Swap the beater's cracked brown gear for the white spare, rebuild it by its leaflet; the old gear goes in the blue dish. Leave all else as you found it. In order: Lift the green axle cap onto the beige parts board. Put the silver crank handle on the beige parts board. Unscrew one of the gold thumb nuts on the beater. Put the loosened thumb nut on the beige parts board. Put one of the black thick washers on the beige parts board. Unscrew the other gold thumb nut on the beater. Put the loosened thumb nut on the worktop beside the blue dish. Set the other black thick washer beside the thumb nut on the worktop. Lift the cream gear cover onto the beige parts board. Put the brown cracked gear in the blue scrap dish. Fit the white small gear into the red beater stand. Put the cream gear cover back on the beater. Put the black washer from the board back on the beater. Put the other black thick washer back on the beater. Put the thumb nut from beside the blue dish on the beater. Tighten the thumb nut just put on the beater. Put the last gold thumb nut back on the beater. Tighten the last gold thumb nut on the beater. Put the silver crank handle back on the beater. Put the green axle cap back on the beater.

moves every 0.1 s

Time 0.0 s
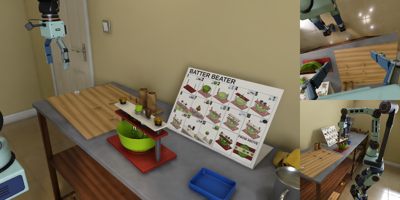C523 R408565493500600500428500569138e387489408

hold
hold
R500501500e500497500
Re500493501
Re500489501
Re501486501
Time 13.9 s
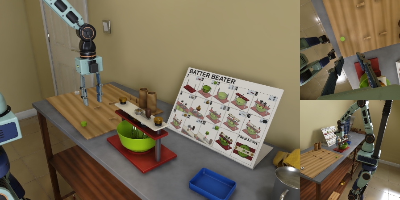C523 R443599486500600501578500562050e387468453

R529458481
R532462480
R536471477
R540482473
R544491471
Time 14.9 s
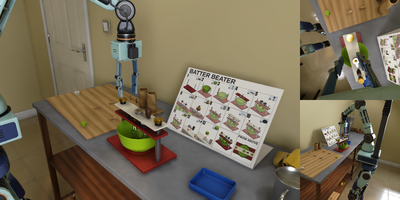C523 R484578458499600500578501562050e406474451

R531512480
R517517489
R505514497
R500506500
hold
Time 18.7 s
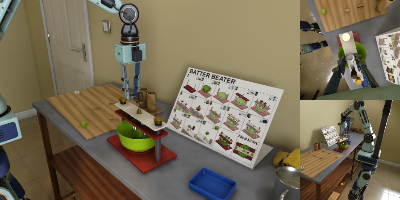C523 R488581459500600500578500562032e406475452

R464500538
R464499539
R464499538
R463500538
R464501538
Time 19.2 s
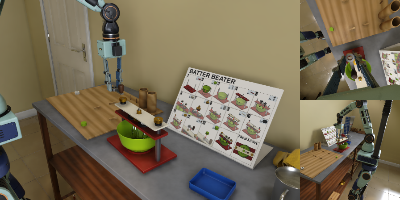C523 R466581482500600500578500562032e393470454

R466506537
R467513535
R469523533
R472532529
R476538525
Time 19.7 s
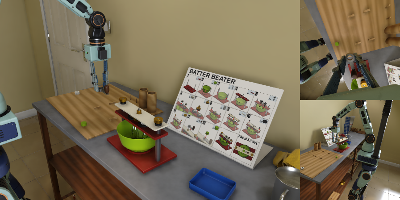C523 R450589499500600500578500562032e389471460

R477540524
R478539524
R478540524
R477541524
R477540523
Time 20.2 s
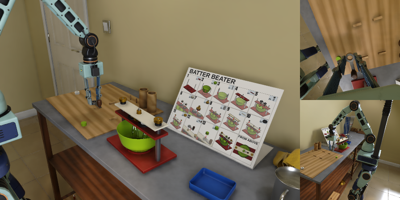C523 R436613513500600500578500562032e391479474

R480537521
R484535517
R491527510
R497519503
R500512500
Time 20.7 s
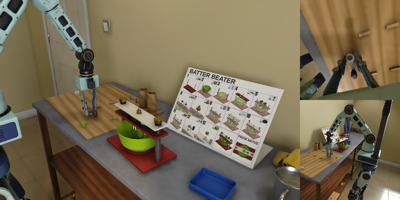C523 R429630521500600500578500562032e392488486

R500510500500501500500
R500505500
hold
hold
R499502500500499500518
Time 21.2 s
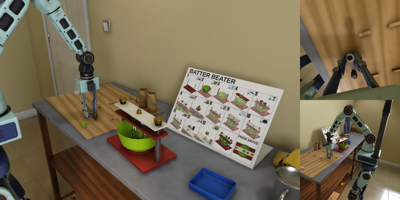C523 R429632520500600500579500561032e393489487

hold
hold
hold
hold
hold
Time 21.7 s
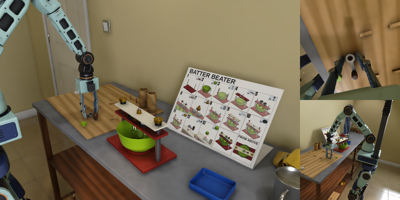C523 R429632520500600500578500562050e393489487

R502494499500501500500
R503482498500503500500
R509470492500510500496
R518463483500521500500
R524461476499529500500
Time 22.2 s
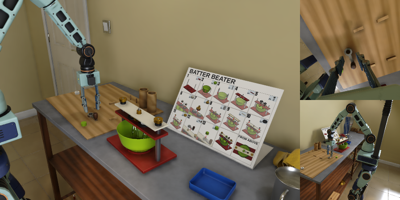C523 R433621517500600501588499548046e390483481

R526460474499532500500
R526461475499532500500
R527461475499532500500
R527461475499532500500
R527461474500532500500
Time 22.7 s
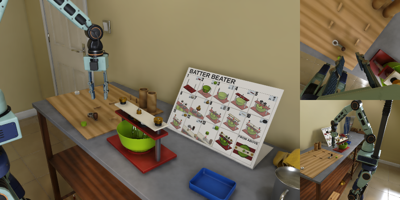C523 R447599503500600500599500490046e386475470

R528462473500532500500
R529464472499532500500
R531472470499535500500
R535482466499541500500
R538491464499545501500
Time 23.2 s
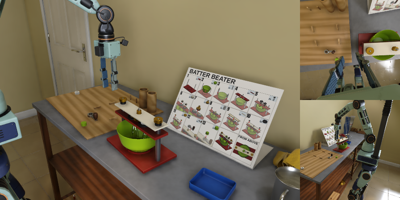C523 R462583489500600501577500436046e388473465

R537497465499545501500
R530504471499536500500
R518510482499522499500
R508511492500509499500
hold
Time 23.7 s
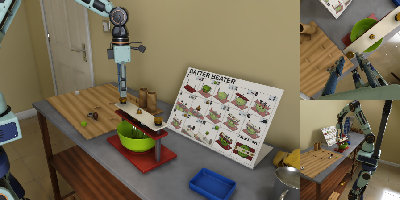C523 R477584474499600500525500403046e397479471

hold
hold
hold
R500508501
R500515501
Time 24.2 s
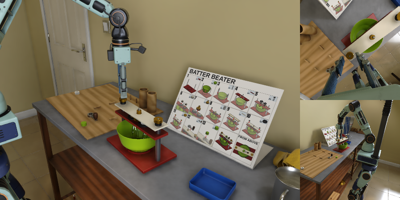C523 R477586474500600500525500403046e397479471

R500516501
R500511501
R500507500
hold
hold
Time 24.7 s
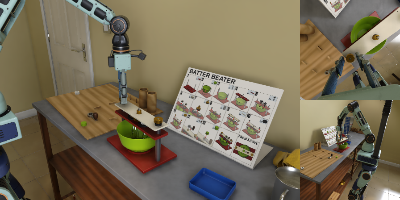C523 R477591474500600500525500403046e399481473

R500499500500500500460
R500499500500500500460
R500500500500500500460
R500500500500500500461
hold
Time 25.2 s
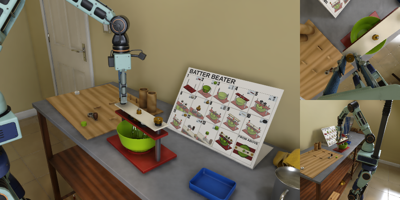C523 R477591474500600500525500403031e399481473

hold
hold
hold
R500500501500478500500
R500500501500456500500
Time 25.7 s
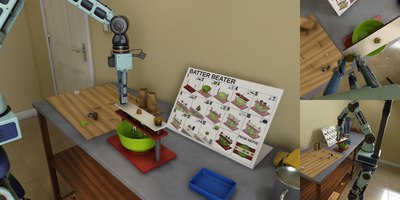C523 R477591474500600500546500411031e400480471

R500500501500447500500
R500500501500447500500
R500500500501446500500
R500500500501447500500
R500500500501447500500
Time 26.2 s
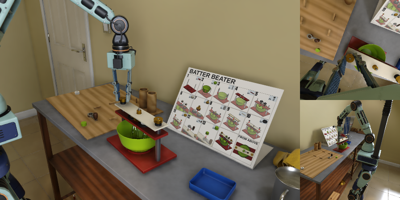C523 R477591474500600499598500480031e402477463

R500500500501446500500
R500500500501447500500
R501500500501447500500
R501500500501447500500
R501500500501446500500
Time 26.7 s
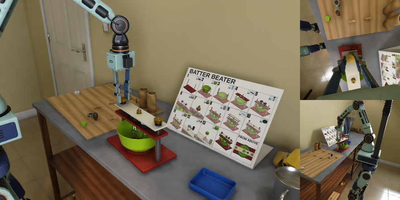C523 R477591474500600500562500578031e404475456

R501500501500447500500
R501500501500447500500
R501500501501446500500
R501500501501447500500
R501500501501447500500
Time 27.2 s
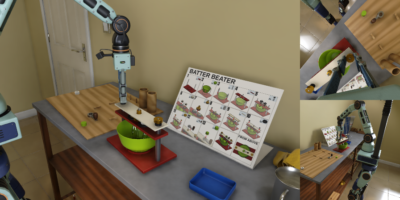C523 R477591474500600500467500595031e407475451

R501500501501447500500
R501500501501447500500
R501499501501446500500
R501499501501447500500
R501499501501447500500
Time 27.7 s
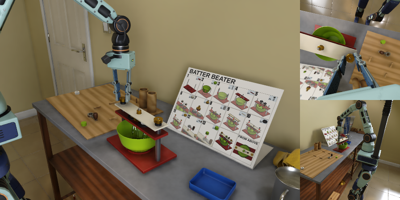C523 R477591474500600499406500533031e409474445

R501499501501448501500
R501499501501447501500
R500499501501447501500
R500499501501446501500
R500499501501447501500
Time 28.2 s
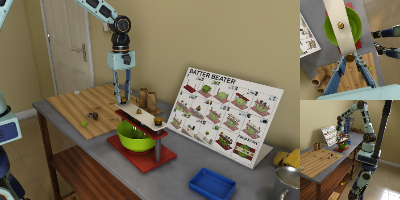C523 R477591474500600499421500439031e411475440

R500499501501447500500
R500499501501447500500
R500499501501446500500
R500499501501447500500
R500499501501449500500
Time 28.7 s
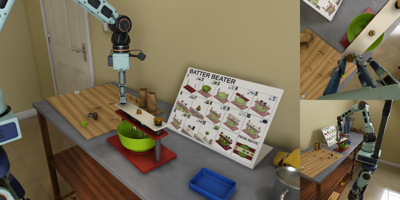C523 R477591474500600499518499402031e414476434

R500499500501460500500
R500499500501473500500e506503486
R500499500501486500500
R500499500501495500500
hold
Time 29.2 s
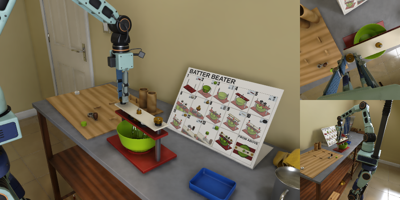C523 R477591474500600499551499414031e416477430

hold
R500499500501501500514
R500499500501501500512
hold
hold
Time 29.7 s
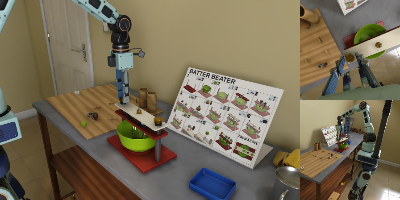C523 R477591474500600500550500414043e416476430

hold
hold
R500500500500523500500
R500500500499546500500
R499500501499554501500
R499500500500555501500
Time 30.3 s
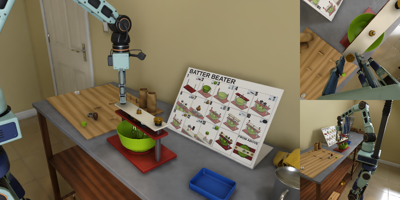C523 R477591474500600499509499400043e415476433

R500500499500555500500
R500500500499556500500
R500500501499556500500
R500500500500555500500
R500500499500556500500
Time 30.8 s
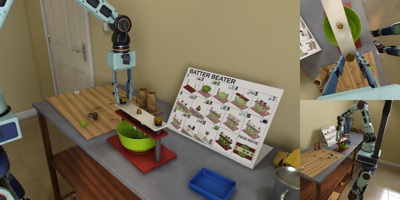C523 R477591474500600500413500451043e412475439

R500500500500555500500
R501500501499555500500
R500500500499555500500
R500500500500555500500
R500500500500555500500
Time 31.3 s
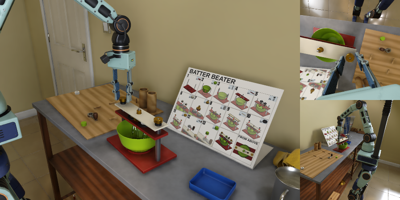C523 R477591474500600500409500541043e409474445

R500500500500556501500
R500500500500555501500
R500500500500556500500
R500500500499555500500
R500500500499555500500
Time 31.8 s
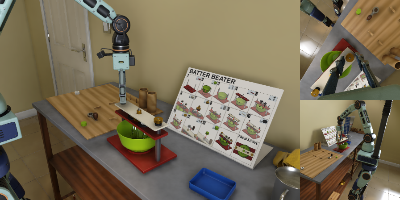C523 R477591474500600500500500600043e407474450

R500500500500555500500
R500500500500554500500
R500500500500555500500
R500501500499555500500
R500501500499555500500
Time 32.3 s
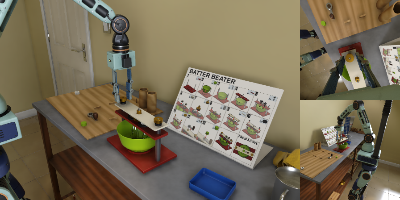C523 R477591474500600500586500551043e404475456

R500500500500556500500
R500500500500556500500
R500500500500555500500
R500500500500555500500
R500500500500555500500
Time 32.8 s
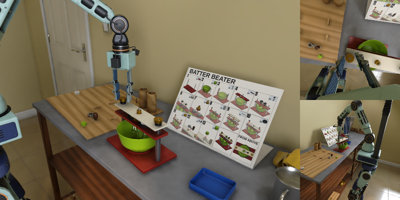C523 R477591474500600500587500451043e402477463

R500500500499553500500
R500500500499542501500e498504509
R500500500500528500500
R500500499500513500500
R499500500500504500500
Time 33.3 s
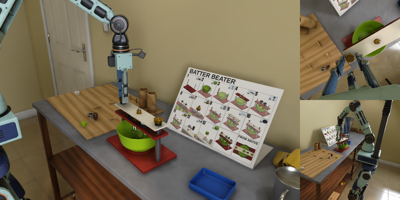C523 R478591474500600500539500408043e400479468

hold
R500500500500500500460
R501500500500500500460
R501500500500500500460
hold
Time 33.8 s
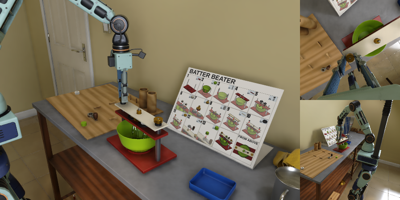C523 R477591474500600500538500407031e400479468

hold
hold
hold
hold
R500500500500476500500
R500500500500453500500
